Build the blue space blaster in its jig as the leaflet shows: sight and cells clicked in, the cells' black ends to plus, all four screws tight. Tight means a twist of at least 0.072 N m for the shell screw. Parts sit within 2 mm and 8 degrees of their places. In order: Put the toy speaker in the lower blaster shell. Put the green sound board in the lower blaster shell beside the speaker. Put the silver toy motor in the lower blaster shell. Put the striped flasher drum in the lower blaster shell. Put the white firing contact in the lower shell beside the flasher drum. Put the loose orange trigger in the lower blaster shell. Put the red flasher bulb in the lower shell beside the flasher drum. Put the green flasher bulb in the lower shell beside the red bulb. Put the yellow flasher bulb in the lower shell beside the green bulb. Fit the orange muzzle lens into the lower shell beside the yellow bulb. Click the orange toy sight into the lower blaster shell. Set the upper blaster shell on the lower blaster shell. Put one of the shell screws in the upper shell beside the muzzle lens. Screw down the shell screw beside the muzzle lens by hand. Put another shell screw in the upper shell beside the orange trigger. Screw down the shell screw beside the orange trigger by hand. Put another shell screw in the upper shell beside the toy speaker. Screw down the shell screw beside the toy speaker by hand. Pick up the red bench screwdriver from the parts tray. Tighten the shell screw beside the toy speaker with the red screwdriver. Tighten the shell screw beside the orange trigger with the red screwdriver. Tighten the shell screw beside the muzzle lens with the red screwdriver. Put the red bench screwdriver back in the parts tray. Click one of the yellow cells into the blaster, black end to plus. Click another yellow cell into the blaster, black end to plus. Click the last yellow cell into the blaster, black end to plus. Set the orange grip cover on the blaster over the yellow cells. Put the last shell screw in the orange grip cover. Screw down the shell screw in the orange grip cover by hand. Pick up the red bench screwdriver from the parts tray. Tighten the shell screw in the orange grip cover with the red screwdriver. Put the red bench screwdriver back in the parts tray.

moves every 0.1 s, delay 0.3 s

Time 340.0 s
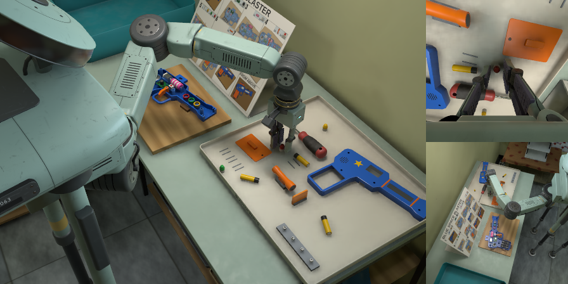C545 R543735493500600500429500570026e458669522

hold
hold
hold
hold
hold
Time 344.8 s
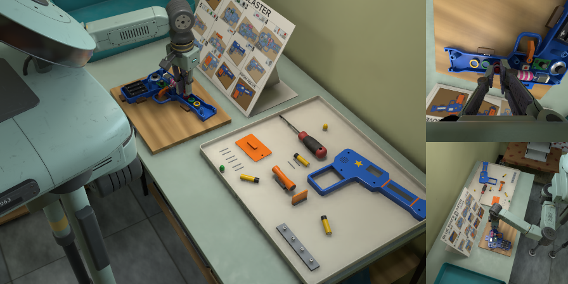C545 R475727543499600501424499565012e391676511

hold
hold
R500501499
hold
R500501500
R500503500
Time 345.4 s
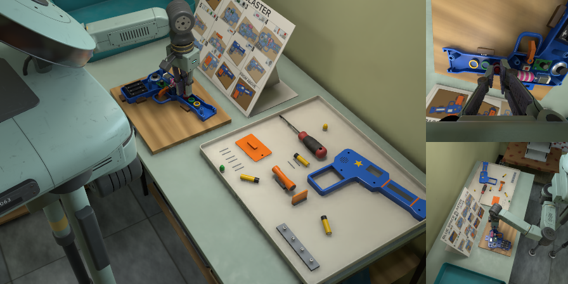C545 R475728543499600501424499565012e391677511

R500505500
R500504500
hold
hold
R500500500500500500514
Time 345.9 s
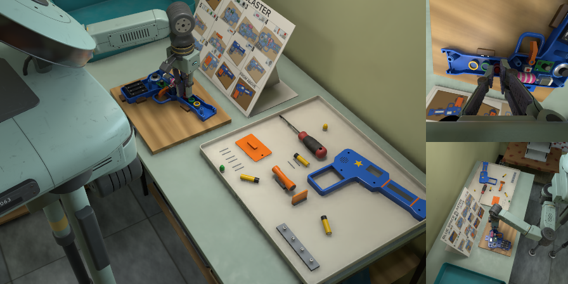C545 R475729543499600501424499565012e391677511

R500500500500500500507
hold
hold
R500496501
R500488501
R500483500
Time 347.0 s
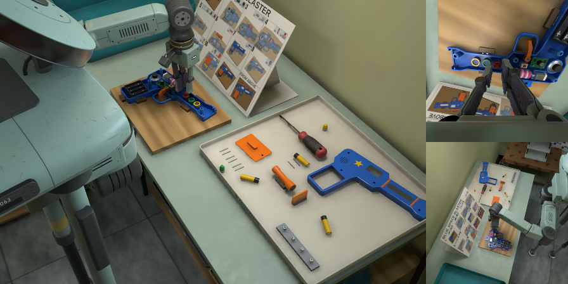C545 R475723543500600501424499565019e392675511

R502495494499500500504
R505491486498502501500
R511489470497504503500
R516492456495506505500
R519494447495508506500
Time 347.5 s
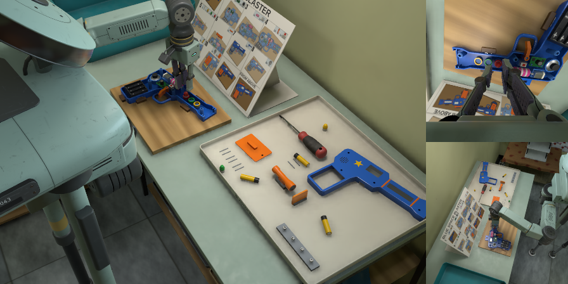C545 R475721542500600500424500565020e392674511

R521496443494508506500
R520498442494508506500e528487509
R521499442493508506500e533486509
R520500443494508506500
R520501442494508507500
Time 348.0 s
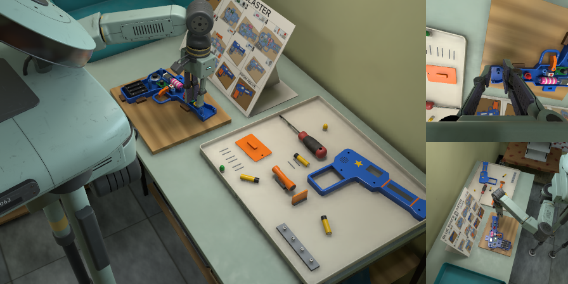C545 R485717517490599492433499574023e400669514

R520502443494508507500
R519505448495507506500e546493506
R516510455496506505500e543495504
R513514463496505504500e537500503
R508515477497503503500
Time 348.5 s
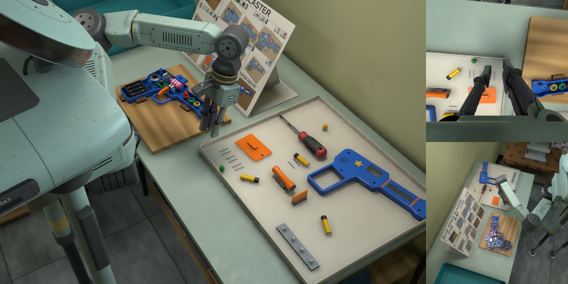C545 R496717487477596485444499583023e421663519

R504514489
R502508497
R501503499
hold
hold
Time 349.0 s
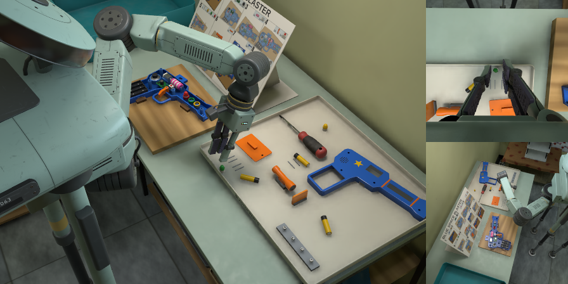C545 R501724474470594483450499586023e437662521

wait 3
R500506500
R501511499
R501515499
R500516500
R500514500
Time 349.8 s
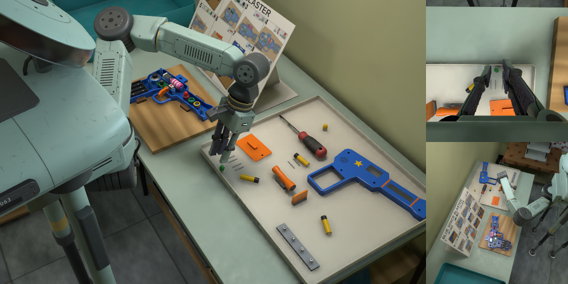C545 R501725474470594483450500586023e437663521

R500511500
R500508500
R500505500
R500503500
hold
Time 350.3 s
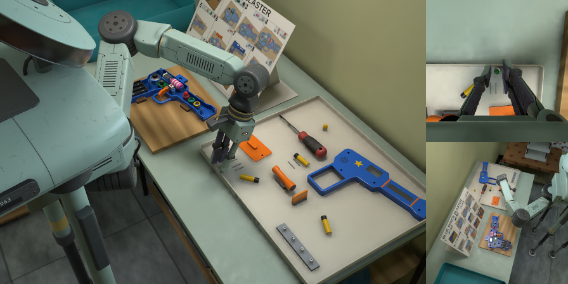C545 R502732473470594483450500586023e439667523

hold
R500499500500500500477
hold
hold
hold
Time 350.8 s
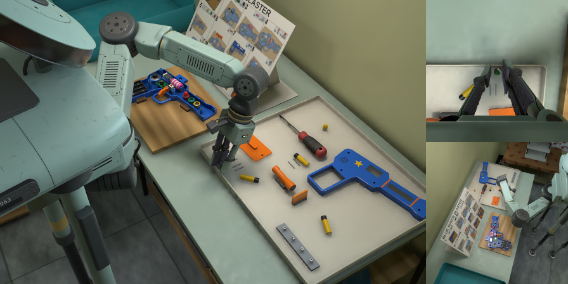C545 R502734473470594483450500586023e439668523

hold
hold
hold
hold
R500495500
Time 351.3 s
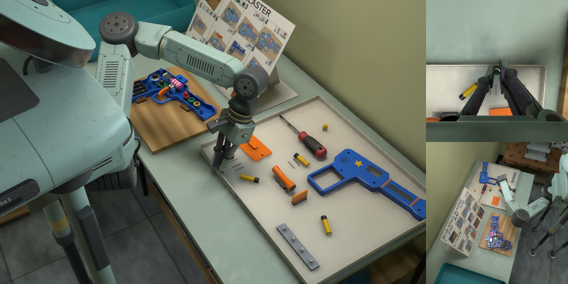C545 R502734473470594483450500586010e439668523

R500489500
R500481500e497490497
R500478500e496487496
R500481500
R500487500
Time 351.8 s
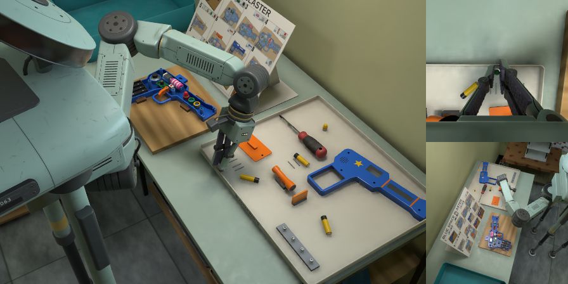C545 R502732473470594483450500586010e438667523

R500494500
hold
R500500500
hold
R500499501
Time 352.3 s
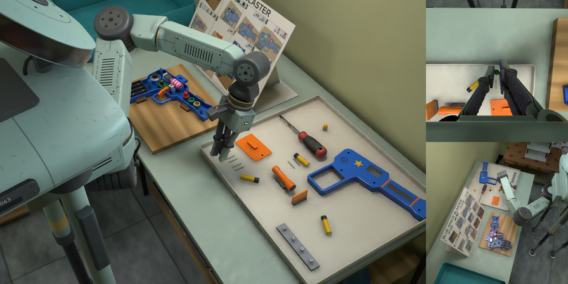C545 R502723473470594483450500586010e437662521

R499491503500498500500
R497483508500494500500
R492479524500481500500
R487480540500468500500e451491491
R483486552500459500500e442493487
R481493558500454500500e444510490
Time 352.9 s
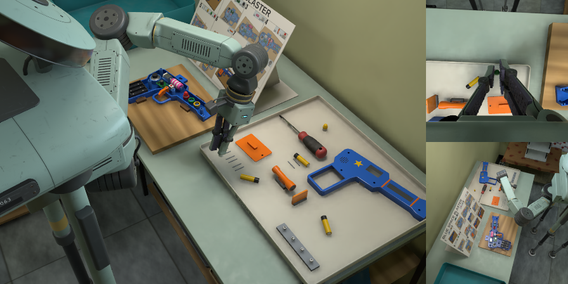C545 R501718476472594481444500583010e435661520

R480498561500452501500e448516490
R480500562500452501500e454508485
R480500563501451501500e460499481
R481501561501452500500
R482504556501457500500e473511489
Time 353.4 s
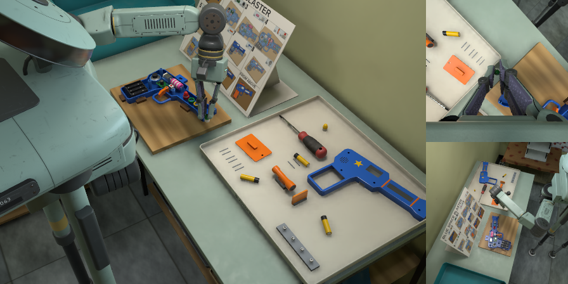C545 R492713502491594466404500526010e407663515

R484507550501462500500e479514493
R490514536501472500500
R494519523501482500500
R497521511501491500500
R499518504
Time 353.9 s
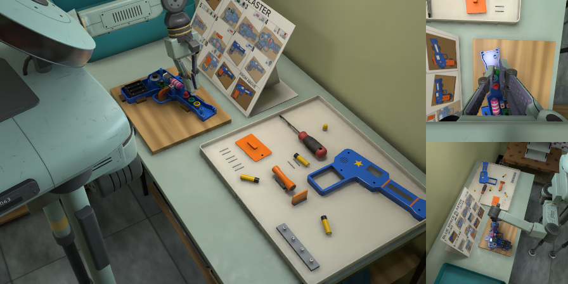C545 R481715532518594470415500447010e391666507

R500511500500499500500
hold
hold
R500500500
hold
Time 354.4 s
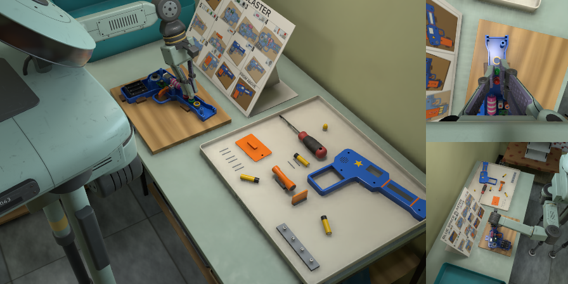C545 R479724538523594474426500433010e388670507

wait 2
R500502500
R500504500
R500504500
R500503500
R500503500
hold
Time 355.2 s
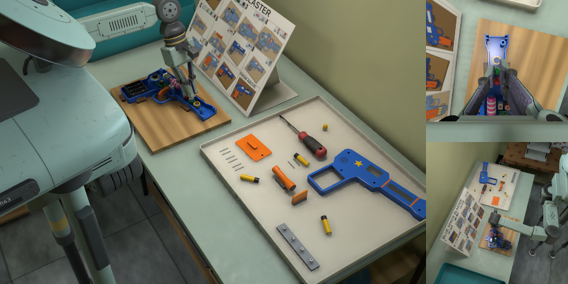C545 R479725538523594474426500433010e388671507

R500501500
hold
R500501499
R501501500
hold
R501501501
R500503500
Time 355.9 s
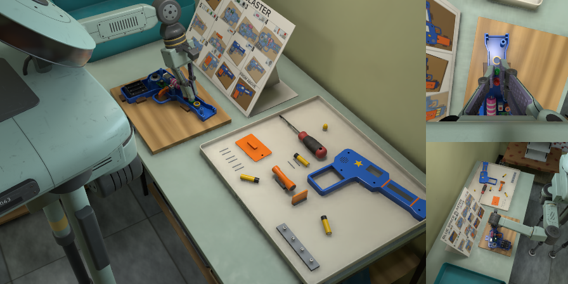C545 R479726538523594474426500433010e388671507

R500505500
R500504500
hold
hold
R500501500500500500514
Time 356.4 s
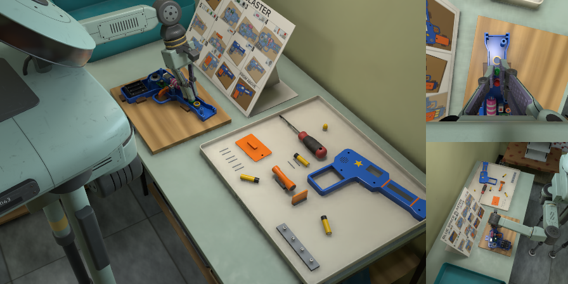C545 R479727538523594474426500433010e388672507

R500501500500500500506
hold
hold
R500496500
R500488500
R500482500
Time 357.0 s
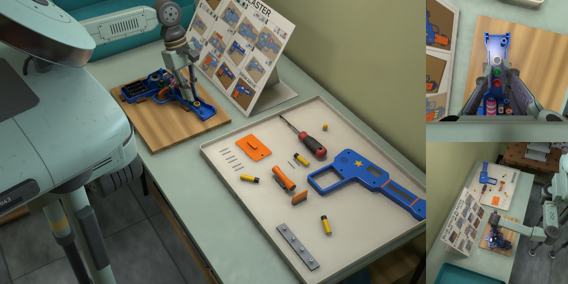C545 R479728538523594474426500433016e388672507

R500482500
R500487500
hold
hold
hold
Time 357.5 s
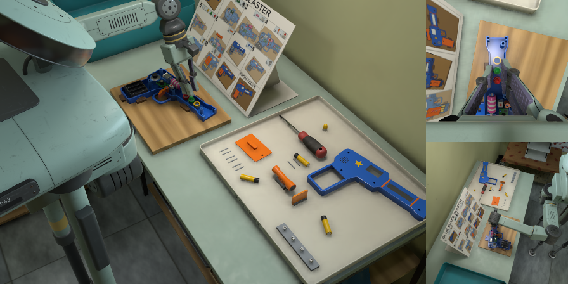C545 R479721538523594474426500433016e388670507

R506495498501500500510
R514490495501500501500
R531489489502500502500e522484508
R545492484504500503500e533491516
R555496480505501504500e541497521
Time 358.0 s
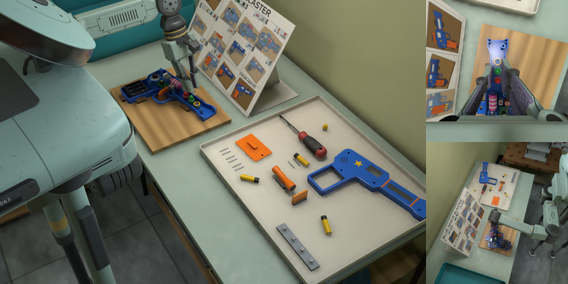C545 R481719538523594475426500433018e389668507

R557499479504500503500e546498520
R557500480504499503500e550503520
R557500480505499503500e554500516
R557501481505500503500e557498512
R558501482505499504500e562503510
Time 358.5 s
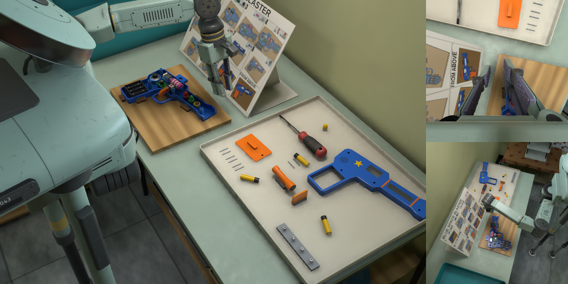C545 R506716529517597481426500433026e407664515

R558501484505499504500e563503505
R559501484505499503500
R559502485505498503500
R559503486505498503500
R557506487505498504500
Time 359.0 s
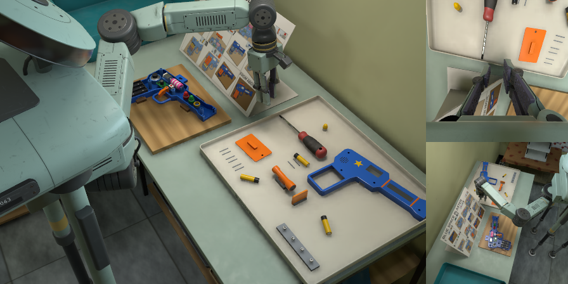C545 R537716520509599489426499432026e438665522

R554509487505499503500
R545513489505499502500
R536516492504499502500
R522517496503499501500
R511515499
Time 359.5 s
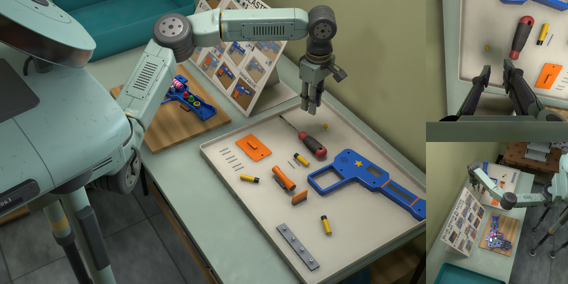C545 R565719514502600496428499430026e473665515

R503509501
hold
R500501501500500500500
hold
hold
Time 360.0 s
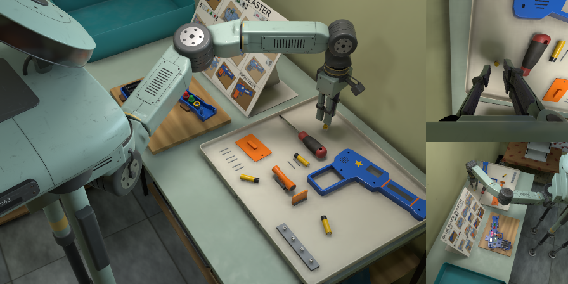C545 R576726511500600500429500429026e485669510

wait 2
R499505501
R500511501
R500515501
R500516500
R499514500
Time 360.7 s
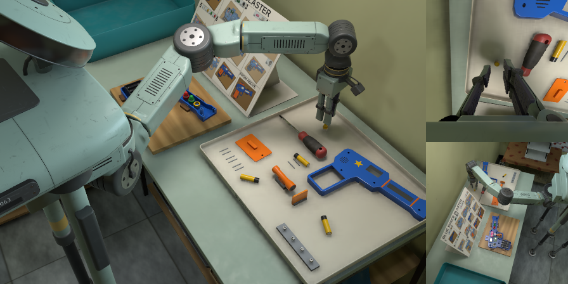C545 R576727512500600500429500429026e485669510

R500511500
R500508500
R500505500
R500502500
hold
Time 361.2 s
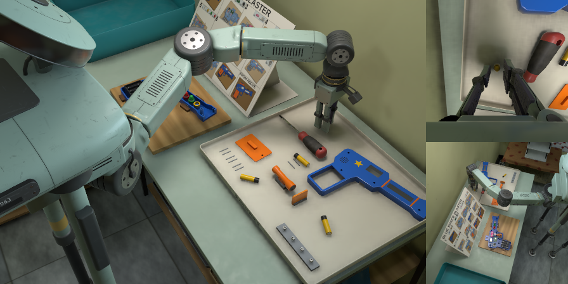C545 R576734512500600500429500429026e485673512

R500500500500500500474
hold
hold
hold
hold
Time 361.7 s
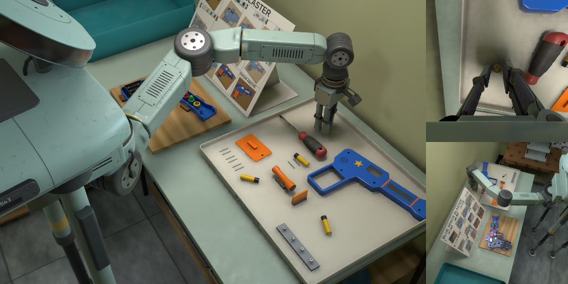C545 R576735512500600500429500429023e485673512

hold
hold
hold
hold
hold
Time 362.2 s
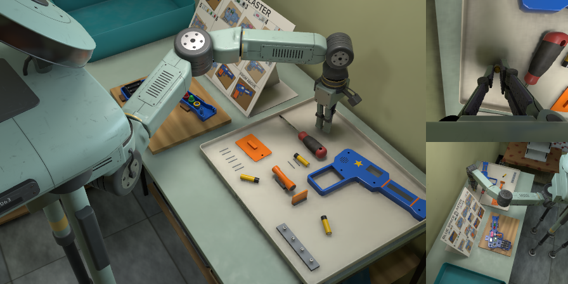C545 R576735512500600500429500429012e485673512

R500495500
R500489500
R500481500
R500477499
R501480499
R500487500
R500494501
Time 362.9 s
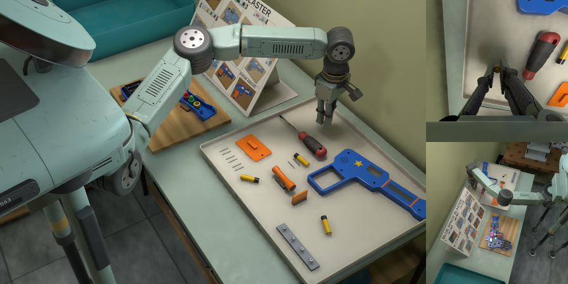C545 R576730512500600500429500429012e485671511

hold
hold
hold
R497492500
R491483502
R474477507500499500500
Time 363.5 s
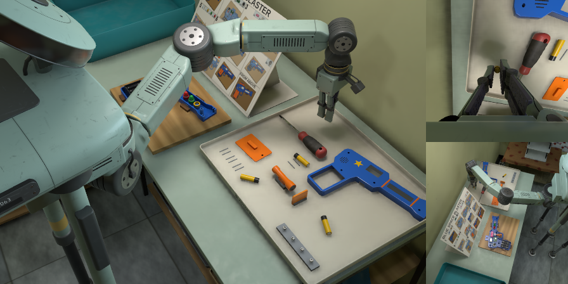C545 R576725512500600500429500429012e485669510

R457478512
R445485515500498500500
R439491516e442500522
R438497516499499501500e441507520
R436499517499498501500e439503514
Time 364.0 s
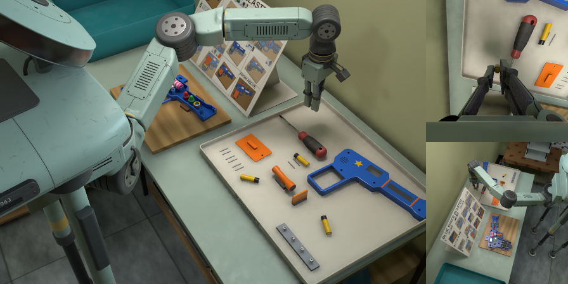C545 R562716515501600501430501429012e475663514

R437500517
R438500516499498501500
R437501517
R437500516
R436500517500498501500
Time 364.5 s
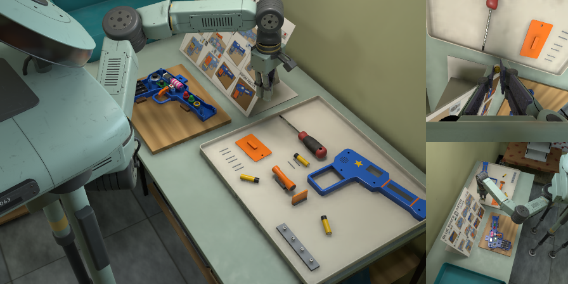C545 R530715523501600501432501427012e442663521

R438501516
R445505515
R452510513500499501500
R465516509
R478521506499499501500
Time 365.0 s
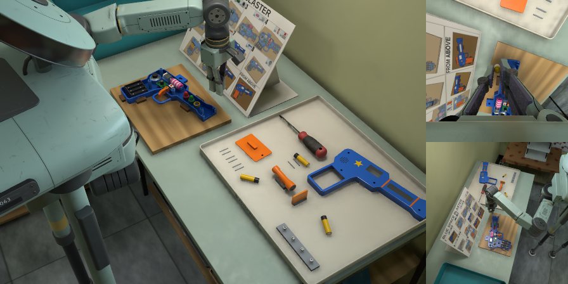C545 R497715531501600501434501425012e411665517

R489521503
R496517501
R499510500
hold
hold
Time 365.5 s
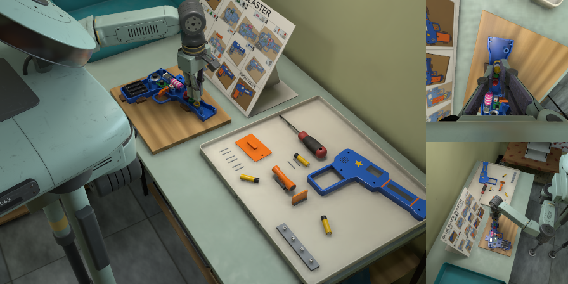C545 R484724534500600500435500424012e396671512

R500500500
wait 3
R500502500
R500503500
R500503500
R500503500
R499503500
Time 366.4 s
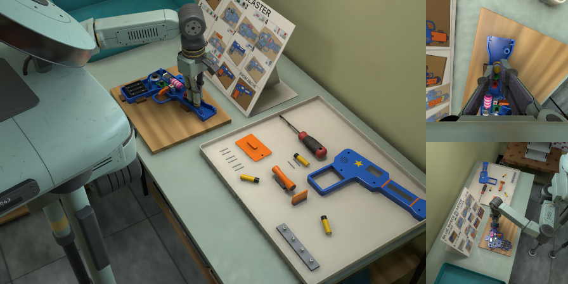C545 R483726534500600500435500424012e396672512

hold
R500501500
hold
hold
R501501500
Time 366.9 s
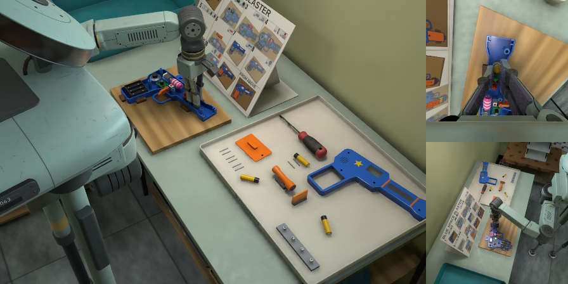C545 R483727534500600500435500424012e396673512

hold
R500501501
R500503501
R500505500
hold
hold
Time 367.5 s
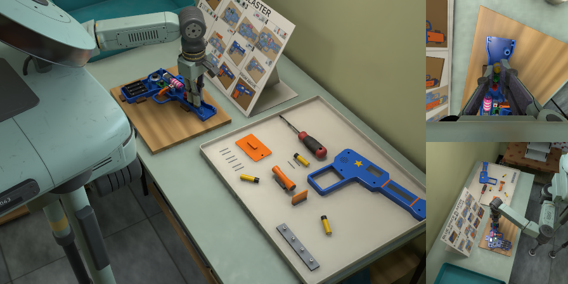C545 R483728534500600500435500424012e396673513

hold
R499500500500500500514
R500500500500500500507
R500500500
hold
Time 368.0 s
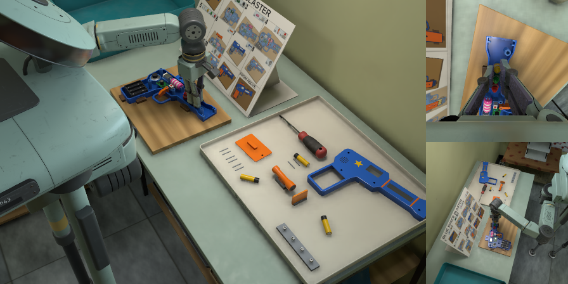C545 R483729534500600500435500424012e396673513

R500496500
R500488500
R500483500
R500483500
R500488500
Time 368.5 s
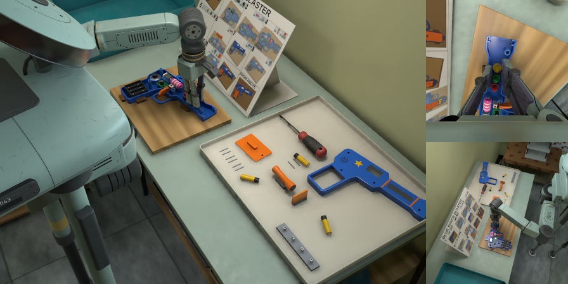C545 R483728534500600500435500424019e396673513

R500494500
hold
hold
R504495494500498500497
R510490487500494500500
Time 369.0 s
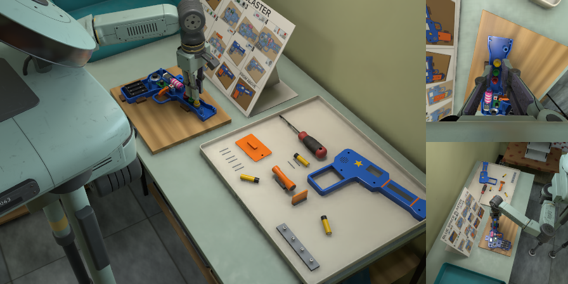C545 R483721534500600500435500424019e396670512

R521489472500489500500
R531492459500484500500
R537495451500481500500e532489510
R538498448500479500500e538493512
R539500448499478500500e543501515
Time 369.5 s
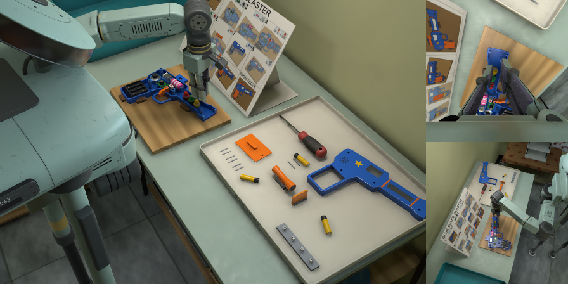C545 R488718528500600500442500419016e399666512

R539500449499479499500e547499512
R539500448499479499500e551502511
R538500449500479500500e554499507
R539500448500479500500e559503505
R538500449500479499500e559500499
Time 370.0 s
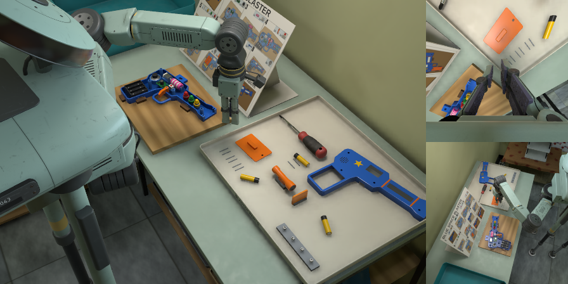C545 R511717499500600500479500402016e420662519

R539500448499478499500e562504496
R539501449499478499500e561501490
R539503449499479499500e561501484
R537504450500480499500e559505481
R533507456500482499500e552505480
